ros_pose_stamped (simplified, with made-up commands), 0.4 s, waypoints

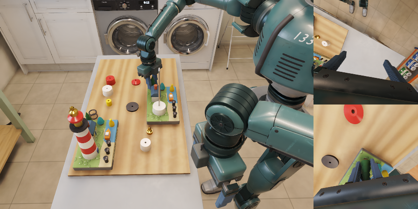R 398 -339 918, -8 11 -99, -85 -52 1, 28. L 420 240 1149, 0 0 -100, 0 100 0, 110. Base. Camera 582 422 1595, -18 -67 -72, -96 27 -1
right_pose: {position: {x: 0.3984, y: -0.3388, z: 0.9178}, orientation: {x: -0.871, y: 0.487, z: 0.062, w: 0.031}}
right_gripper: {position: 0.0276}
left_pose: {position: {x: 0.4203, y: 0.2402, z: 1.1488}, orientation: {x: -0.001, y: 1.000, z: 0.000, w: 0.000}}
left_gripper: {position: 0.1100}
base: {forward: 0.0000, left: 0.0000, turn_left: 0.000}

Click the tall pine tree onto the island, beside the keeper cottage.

right_pose: {position: {x: 0.3987, y: -0.3387, z: 0.9044}, orientation: {x: -0.871, y: 0.487, z: 0.062, w: 0.031}}
right_gripper: {position: 0.0000}
base: {forward: -0.0001, left: -0.0001, turn_left: 0.000}
